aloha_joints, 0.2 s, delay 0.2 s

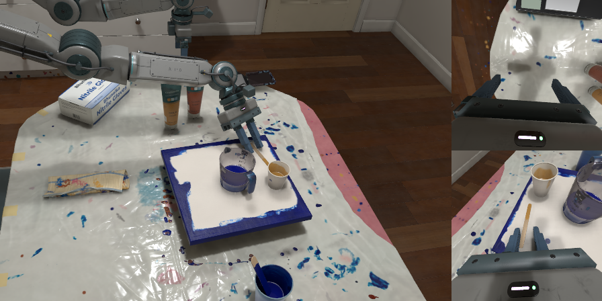R joints 64 2 18 -42 -61 71, 881 -400 846, 36 -61 -70, -86 -52 1, 27. L joints 53 -14 50 -9 -103 9, 752 78 853, 0 0 -100, 0 -100 0, 110. Torso joints 724. Camera 533 -1240 1648, 23 70 -68, 97 -22 10
[0.922, -0.249, 0.874, -0.156, -1.806, 0.164, 1.00, 1.124, 0.042, 0.310, -0.732, -1.069, 1.234, 0.25, 0.724]

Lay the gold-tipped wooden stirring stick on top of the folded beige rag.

[0.924, -0.249, 0.868, -0.155, -1.803, 0.165, 1.00, 1.088, 0.044, 0.374, -0.722, -1.110, 1.251, 0.00, 0.723]
